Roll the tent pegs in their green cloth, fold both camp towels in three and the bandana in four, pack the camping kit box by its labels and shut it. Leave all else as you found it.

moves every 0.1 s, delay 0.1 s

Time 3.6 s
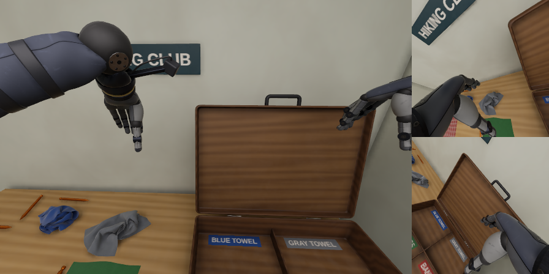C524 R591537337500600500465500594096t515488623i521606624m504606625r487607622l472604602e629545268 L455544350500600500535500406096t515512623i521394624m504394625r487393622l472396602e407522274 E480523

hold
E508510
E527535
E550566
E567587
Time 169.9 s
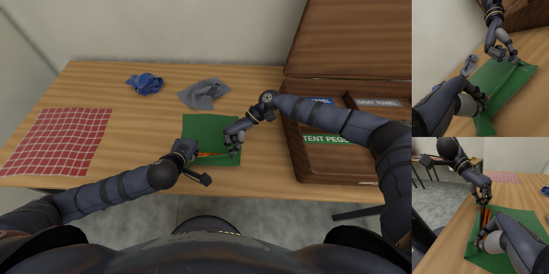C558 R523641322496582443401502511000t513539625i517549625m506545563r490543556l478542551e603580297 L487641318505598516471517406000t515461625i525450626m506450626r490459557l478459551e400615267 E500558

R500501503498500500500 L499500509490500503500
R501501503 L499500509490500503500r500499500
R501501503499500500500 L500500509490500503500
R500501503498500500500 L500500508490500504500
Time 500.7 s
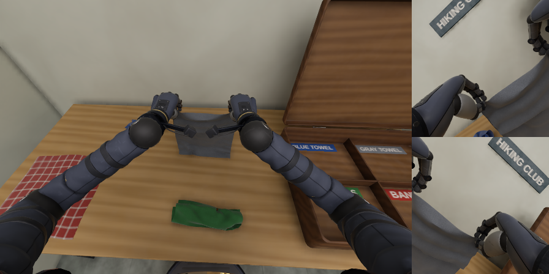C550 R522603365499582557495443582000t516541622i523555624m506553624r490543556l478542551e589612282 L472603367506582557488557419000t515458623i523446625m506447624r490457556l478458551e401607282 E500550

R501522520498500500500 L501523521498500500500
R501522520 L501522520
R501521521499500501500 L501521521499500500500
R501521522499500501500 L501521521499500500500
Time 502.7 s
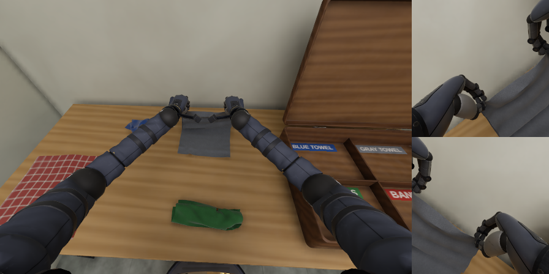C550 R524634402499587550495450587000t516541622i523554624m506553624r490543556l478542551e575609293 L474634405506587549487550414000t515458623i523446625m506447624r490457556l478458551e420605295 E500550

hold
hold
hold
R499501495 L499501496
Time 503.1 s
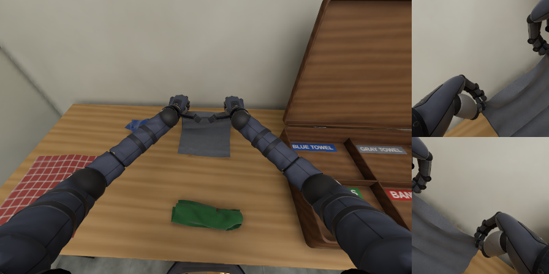C550 R524634402499587550495450587000t516541622i523554624m506553624r490543556l478542551e575609293 L474634405506587549487550414000t515458623i523446625m506447624r490457556l478458551e420605295 E500550

R498503490500501500500 L498504493500501500500
R498504488500502500500 L497505491500502500500
R498504488500502500500 L498504491500502500500
R498505489 L499505490
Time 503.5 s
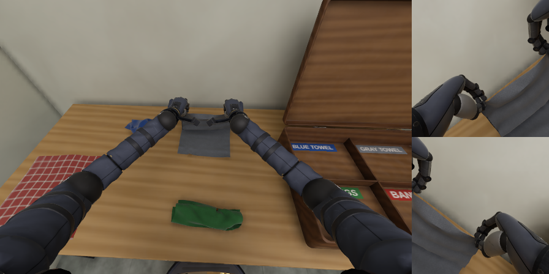C550 R523636398500587550497450587000t516541622i523554624m506553624r490543556l478542551e575612290 L473636401507587549486550414000t515458623i523446625m506447624r490457556l478458551e417607292 E500550

R499506490 L499505489501500500500e493504493
R500506489501500500500 L499506489501500500500
R500505488 L500506489501500500500
R499505486501500499500 L500505487501500500500
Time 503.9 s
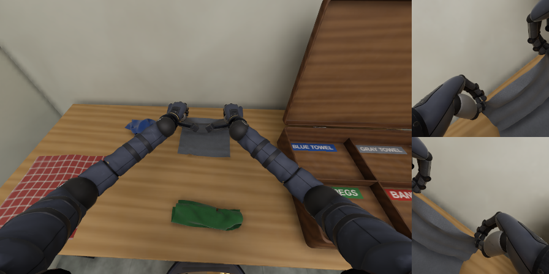C550 R523638393500586551497449586000t516541622i523554624m506553624r490543556l478542551e577614286 L473638396507586550486551415000t515458623i523446625m506447624r490457556l478458551e415609289 E500550

R499505485502500499500e506505490 L499505485501500500500
R499505484 L499504484502500500500
R499505484501500500500 L499505484
R499507483 L499507483501500500500
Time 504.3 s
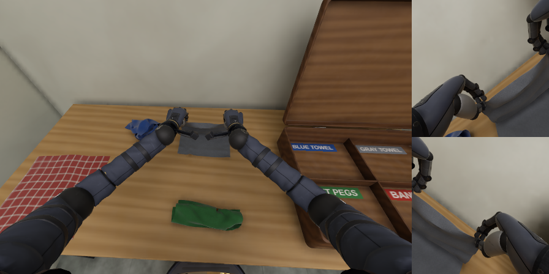C550 R522641386501585552497448585000t516541622i523554624m506553624r490543556l478542551e579617281 L473641390507585552485552416000t515458623i523446625m506447624r490457556l478458551e412613283 E500550

R499508483501500500500 L499508483
R499510483 L499510483501500500500
R499510483501500500500 L499510483
R500509486 L500510485501500500500
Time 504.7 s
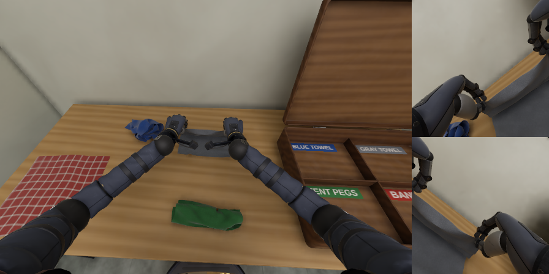C550 R522644379500584554497446584000t516541622i523554624m506553624r490543556l478542551e580621275 L472645382507584553485554417000t515458623i523446625m506447624r490457556l478458551e410617276 E500550

R500509488501500500500 L500509488
R499510488501500500500 L500509489501500500500
R499510488 L499509489
R500509489501500500500 L499509488501500499500
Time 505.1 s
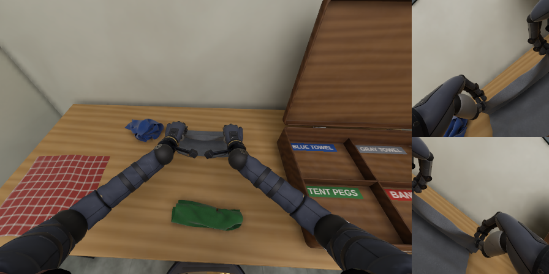C550 R522649373501584555497445584000t516541622i523555624m506553624r490543556l478542551e581623270 L472649377507584554486555418000t515458623i523446625m506447624r490457556l478458551e410620271 E500550

R500509489e504503492 L500509488
R499511488501500500500 L500511488501500500500e498504490
R499513487 L500513488
R499514487501500500500 L499514487501500500500
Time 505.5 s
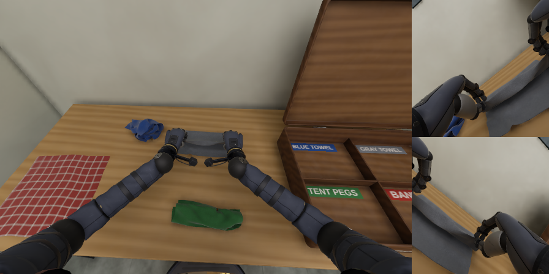C550 R521653368501583556497444583000t516541622i523555624m506553624r490543556l478542551e582625265 L472654372507583556486556418000t515458623i523446625m506447624r490457556l478458551e409622266 E500550

R499513487 L499514487
R499508492501500500500 L500508492501500500500
R500503497
hold
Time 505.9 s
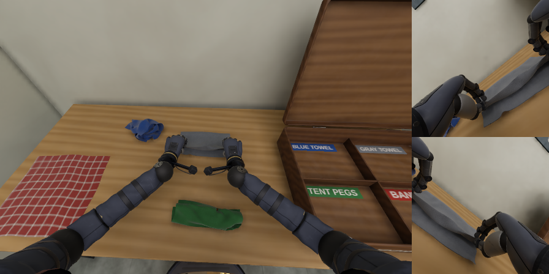C550 R521657365501582557497443582000t516541622i523555624m506553624r490543556l478542551e581626262 L472657368507582557486557419000t515458623i523446625m506447624r490457556l478458551e410624262 E500550

hold
hold
hold
hold
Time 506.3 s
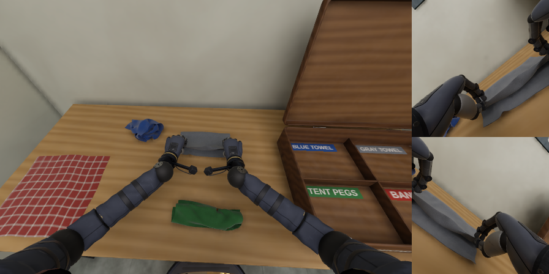C550 R521657365501582557497443582000t516541622i523555624m506553624r490543556l478542551e581626262 L472657368507582557486557419000t515458623i523446625m506447624r490457556l478458551e410624262 E500550

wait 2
R499503497499500500500 L500502496499501500500
R499506492 L499506493
R499507490499501500500 L499508492499501500500
R499507490498501500500 L499507492499501500500
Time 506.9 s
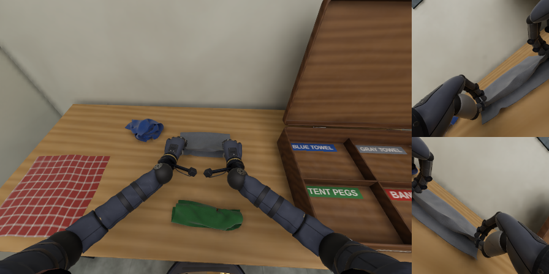C550 R521659362501583556498444583000t516541622i523555624m506553624r490543556l478542551e581627260 L472659366508583555485556418000t515458623i523446625m506447624r490457556l478458551e409624260 E500550

R499508491498501500500 L499507492498501500500
R499508492 L499507493
R500504495499500500500 L500504496
R500501498 L500501498
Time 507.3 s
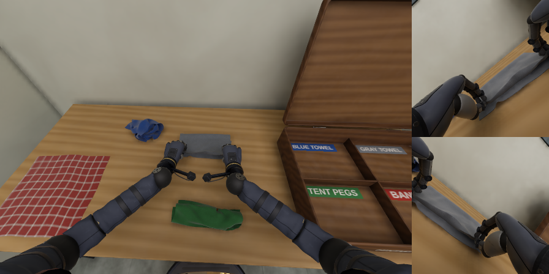C550 R521662359501584554498446584000t516541622i523555624m506553624r490543556l478542551e581628258 L471662363508584554484554418000t515458623i523446625m506447624r490457556l478458551e409624258 E500550

hold
R500500500
Lm500504498
R500499501t500502500i500499500m500500499r500500502l501499501 L500499501t501496499i500502499m500501499r500501502l500501501
R500497502t500495501i501505501m500506501r500499503l501499504 L500497502t500505501i500496500m500495500r500500504l501501503
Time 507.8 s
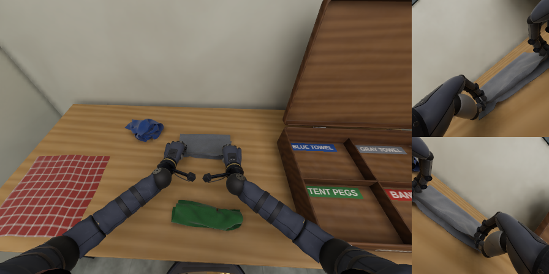C550 R521662359501584554498446584000t516541622i523555624m506553624r490543556l478541551e581628258 L471662363508584554484555418000t515458623i523445625m506446624r490457556l478458551e409624258 E500550

Rt499489502i501509501m500510502r500498508l501498507 Lt500511502i500491501m500490501r500502509l501503506
Rt499488502m500510502r500499505l500499504 Lt500512502i500491501m500490501r500502507l501502505
hold
Ri500502500m500502500r500500502l500500502 Lr500500502l500500502
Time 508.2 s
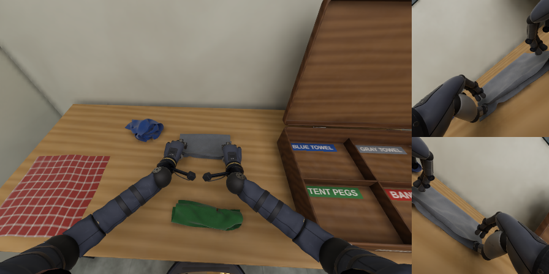C550 R521661359501584554498446584019t515530624i524563625m506564626r490541562l478540557e581628258 L471661364508584554484554418018t515470625i523436626m506436625r490459565l479461557e409624259 E500550

R500500499t500499500 Lr500500501
R500498493r500500502 L500498494l500500502
R500496486r500500502l501500501 L500496486
R499495483e507500491 L499495482
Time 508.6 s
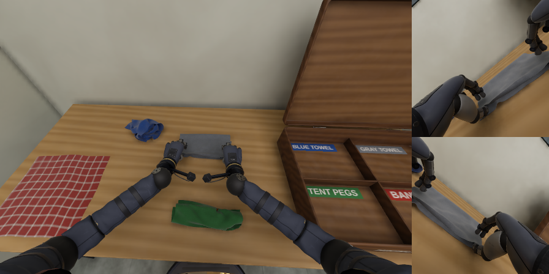C550 R521661356501584554498446584020t515529624i524564625m506564625r490541565l478540559e582628256 L471661361508584554484554418020t515471625i523436626m506435625r490459566l478461559e407624256 E500550

R499495483r500499501e506500492 L499495483
R500491487e505500494 L499491488
R500487492e504499497 L500487492
R499485495e504499499 L500485494
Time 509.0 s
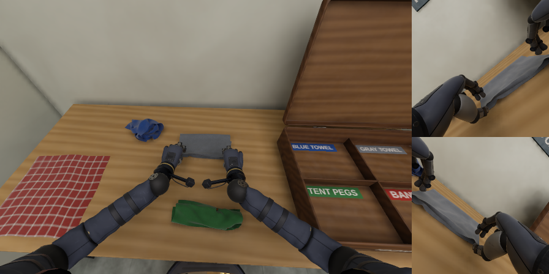C550 R520656351501584554498446584020t515529624i524564625m506564625r490540566l479539559e585628253 L471656355509584554484555418020t515471625i523436626m506435625r490459566l478461559e404624253 E500550

R500485495e503499500 L500485494
R500484494e503499500 L500484494
R500484494e503499500 L500484495
R500490497e502499500 L500490497
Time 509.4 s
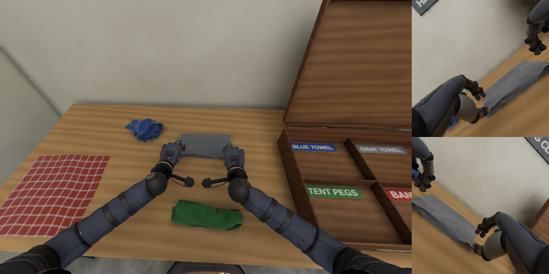C550 R520649348501584554498446584020t515529624i524564625m506564625r490540566l479539559e586627253 L471650353508584554484554418020t515471625i523436626m506435625r490459566l478461559e401622254 E500550

Re500499501
hold
hold
R507489499495496499500t500497500i500504500m500504500 L497489499494503502500t500503500i500497500m500498500
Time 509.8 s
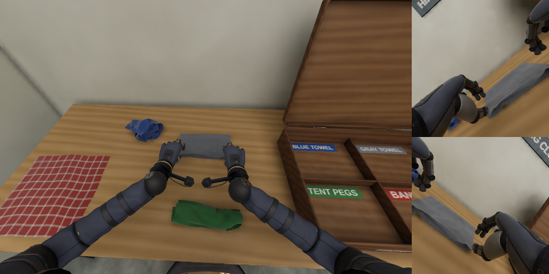C550 R520649348501584554498446584020t515529624i524564625m506564625r490540566l479539559e586627253 L471649352508584554484554418020t515471625i523436626m506435625r490459566l478461559e401622253 E500550

R514479498489492499500t500488500i500512500m500512500 L495478498489506503500t500511500i500489500m500490500
R516475498487491499500t500486500i500514500m500514500 L495474497487507503500t500514500i500486500m500486500e476472528
R516475498487491499500 L496476496487507503500e479472528
R515474498487490499500 L495475496487507503500
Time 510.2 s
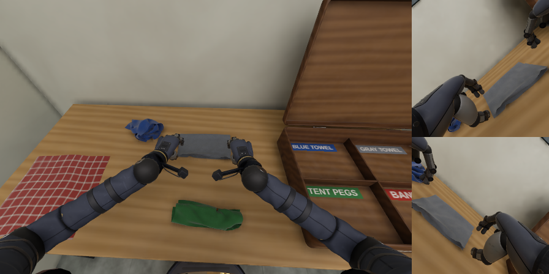C550 R526639346497592538486462591047t515516624i524578625m506578625r490540566l479539559e598619260 L469639350509592538474538411046t515483625i523423626m506422625r490459566l478461559e392611264 E500550

R515474498486490498500 L495475496487507503500
R516475498486490498500 L495475496487507503500
R515477498487491499500e521471517 L496477496487506503500
R509486499492494500500e513481510 L498486498492504502500
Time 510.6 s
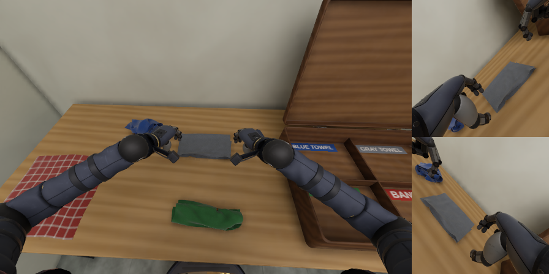C550 R533629345496598519472481594049t515515624i524579625m506579625r490540566l479539559e608607269 L467629348507598518464520409049t515485625i523421626m506421625r490459566l478461559e387600274 E500550

Re504493504
R499500499 L499500499
hold
L500500500
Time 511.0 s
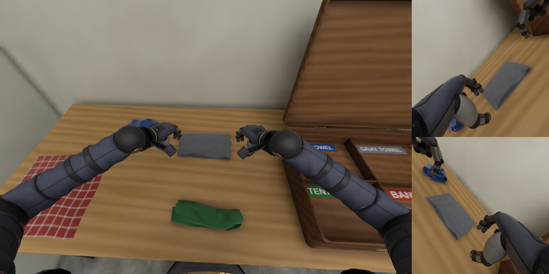C550 R534627345495599516470483594049t515515624i524579625m506579625r490540566l479539559e609605270 L467628348507598516462517409049t515485625i523421626m506421625r490459566l478461559e387599275 E500550

hold
L501500501
hold
hold
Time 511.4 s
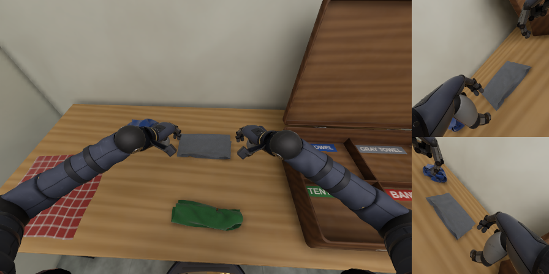C550 R534628345495599516470483594049t515515624i524579625m506579625r490540566l479539559e609605270 L467628348507598516462517409049t515485625i523421626m506421625r490459566l478461559e387599275 E500550

L500500500
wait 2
B500500502
B500500506
B500500514
B500500522
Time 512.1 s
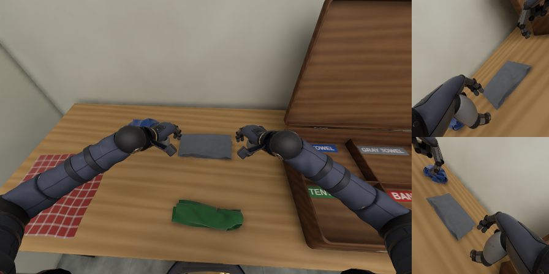C550 R534628345495599516470483594049t515515624i524579625m506579625r490540566l479539559e609605270 L467628348507598516462517409049t515485625i523421626m506421625r490459566l478461559e387599275 E500550

B500500529
B500500535
R499500500 L499500500 B500500542
B500500548
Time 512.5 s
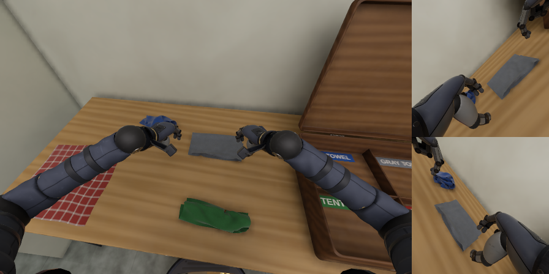C550 R534628345495599516470483594049t515515624i524579625m506579625r490540566l479539559e609605270 L467628348507598516462517409049t515485625i523421626m506421625r490459566l478461559e387599275 E500550

B500500554
R499499500 L499500499 B500500559
B500500564
B500500568
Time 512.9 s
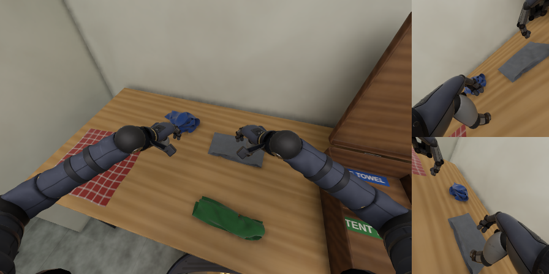C550 R533628345495599516470483594049t515515624i524579625m506579625r490540566l479539559e608605270 L466628348507598516462517409049t515485625i523421626m506421625r490459566l478461559e387599275 E500550

B500500572
L499500500 B500500576
R499500500 B500500579
B500500581
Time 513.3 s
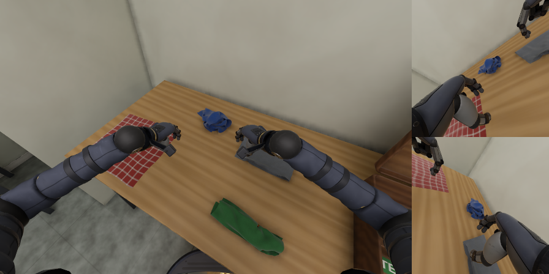C550 R533628345495599516470483594049t515515624i524579625m506579625r490540566l479539559e608605270 L466628348507598516462517409049t515485625i523421626m506421625r490459566l478461559e386599275 E500550

B500500582
B500500583
B500500584
B500500583
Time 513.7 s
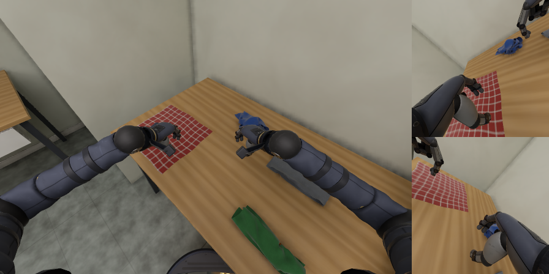C550 R533628345495599516470483594049t515515624i524579625m506579625r490540566l479539559e608605270 L466628348507598516462517409049t515485625i523421626m506421625r490459566l478461559e387599275 E500550

B500500582
B500500580
B500500578
B500500575
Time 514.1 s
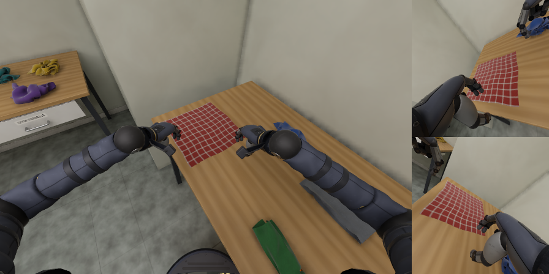C550 R533628345495599516470483594049t515515624i524579625m506579625r490540566l479539559e608605270 L466628348507598516462517409049t515485625i523421626m506421625r490459566l478461559e387599275 E500550

B500500571
B500500567
R501500500 B500500563
B500500558
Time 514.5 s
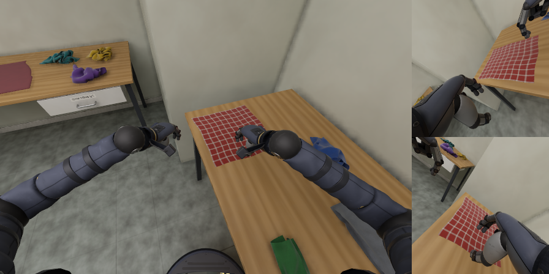C550 R533628345495599516470483594049t515515624i524579625m506579625r490540566l479539559e608605270 L466628348507598516462517409049t515485625i523421626m506421625r490459566l478461559e387599275 E500550

L501500500 B500500552
B500500545
R501500499 B500500539
B500500533
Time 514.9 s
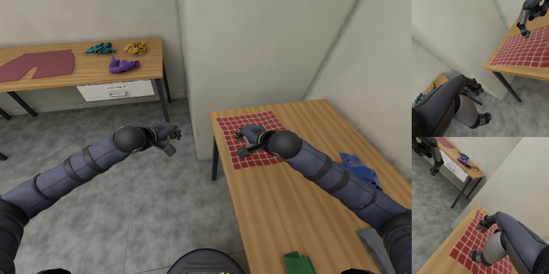C550 R534628345495599516470483594049t515515624i524579625m506579625r490540566l479539559e609605270 L466628348507598516462518409049t515485625i523421626m506421625r490459566l478461559e387599275 E500550

L501499500 B500500526
B500500519
R501500500 L501500500 B500500511
B501500505
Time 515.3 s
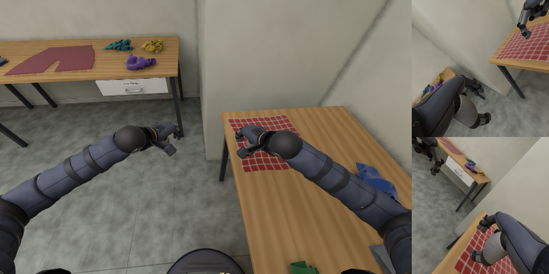C550 R534628345495599516470483594049t515515624i524579625m506579625r490540566l479539559e609605270 L467628348507598516462518409049t515485625i523421626m506421625r490459566l478461559e387599275 E500550

L501500500 B506500501
R501500500 L501500500 B516500499
B527500499
B538500499
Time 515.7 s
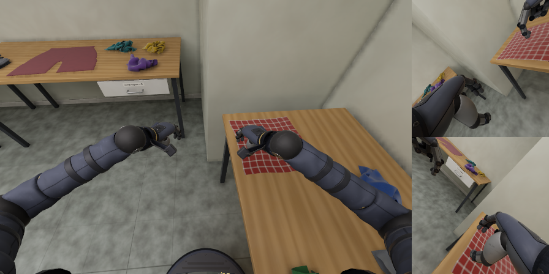C550 R534627345495598517470482594049t515515624i524579625m506579625r490540566l479539559e609605271 L467627348507598517462518409049t515485625i523421626m506421625r490459566l478461559e387600276 E500550

B547500499
B555500500
B560500500
B564500500
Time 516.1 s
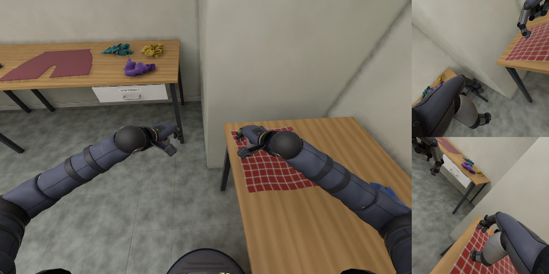C550 R534628345495598517470483594049t515515624i524579625m506579625r490540566l479539559e609605270 L467628348507598516462518409049t515485625i523421626m506421625r490459566l478461559e387600275 E500550

B565500500
B565500500
B562500499
B557500499
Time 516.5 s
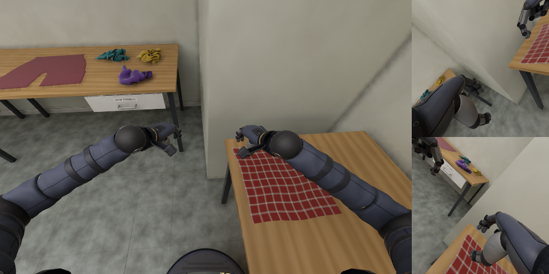C550 R534628345495599516470483594049t515515624i524579625m506579625r490540566l479539559e609605269 L467628348507598516462517409049t515485625i523421626m506421625r490459566l478461559e387599274 E500550

B550500500
B542500500
B532500500
B521500500
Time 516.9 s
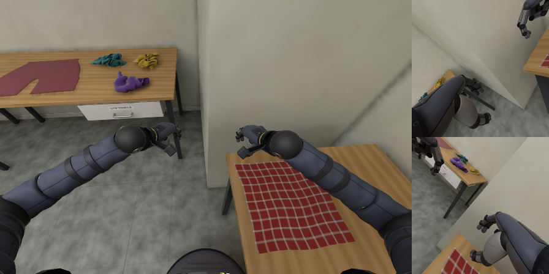C550 R534628344495599516470483594049t515515624i524579625m506579625r490540566l479539559e609605269 L467628348507599516462517409049t515485625i523421626m506421625r490459566l478461559e387599274 E500550

B510500500
B502500497
B499500492
B499500485
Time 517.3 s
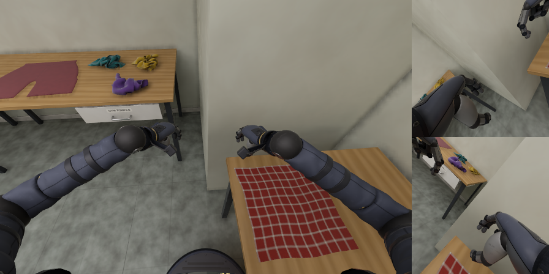C550 R534628345495599516470483594049t515515624i524579625m506579625r490540566l479539559e609605270 L467628348507598516462518409049t515485625i523421626m506421625r490459566l478461559e387599275 E500550

B500500477
B500500470
R501500500 B500500464
L501499499 B500500458
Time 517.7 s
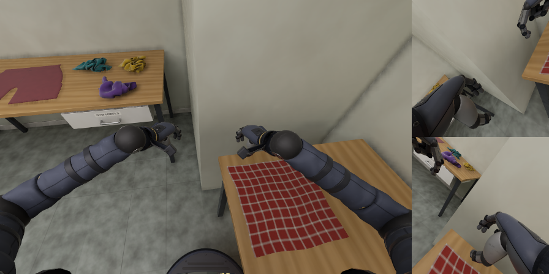C550 R534628344495599516470483594049t515515624i524579625m506579625r490540566l479539559e609605270 L467628348507598516462517409049t515485625i523421626m506421625r490459566l478461559e387599275 E500550

R501499499 L501499499 B500500451
R501500500 L501500500 B500500446
B500500441
R501500500500501500500 L501500500 B500500436
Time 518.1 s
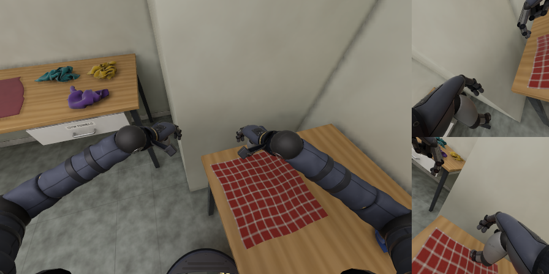C550 R534628345495599516470483594049t515515624i524579625m506579625r490540566l479539559e609605270 L467628348507598516462517409049t515485625i523421626m506421625r490459566l478461559e387600275 E500550

B500500432
B500500428
B500500425
B500500422
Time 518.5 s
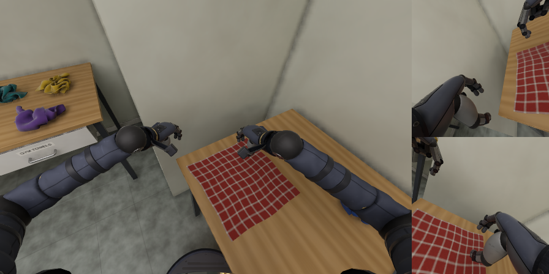C550 R534628345495599516471483594049t515515624i524579625m506579625r490540566l479539559e609605270 L467628348507598516462517409049t515485625i523421626m506421625r490459566l478461559e387600275 E500550

B500500420
B500500418
L501500500 B500500416
B500500416
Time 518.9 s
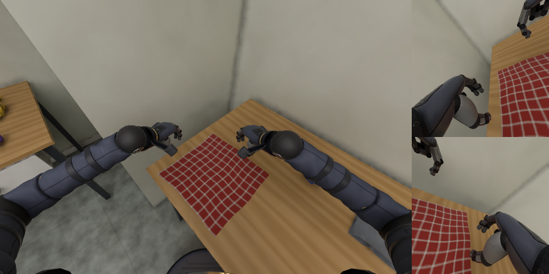C550 R534628345495599516471483594049t515515624i524579625m506579625r490540566l479539559e609605270 L467628348507598516462517409049t515485625i523421626m506421625r490459566l478461559e388600275 E500550

B500500417
B500500418
B500500418
B500500420
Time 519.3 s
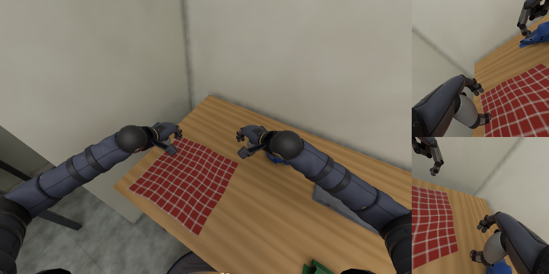C550 R534628345495599516471483594049t515515624i524579625m506579625r490540566l479539559e609605270 L467628348507598516462517409049t515485625i523421626m506421625r490459566l478461559e388600275 E500550

B500500423
B500500427
B500500430
B500500434
